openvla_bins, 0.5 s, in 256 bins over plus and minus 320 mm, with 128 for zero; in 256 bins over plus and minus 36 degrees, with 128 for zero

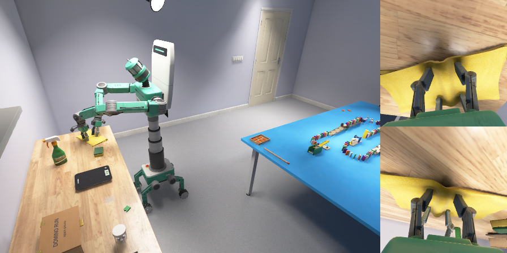R -859 74 1857, -24 96 12, 81 27 -52, 47. L -910 108 1796, 0 89 46, -81 -27 52, 47. Base. Camera 1103, 0 -89 -46

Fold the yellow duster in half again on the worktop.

127 129 127 128 128 128 59 127 129 127 129 128 128 82 128 128 128
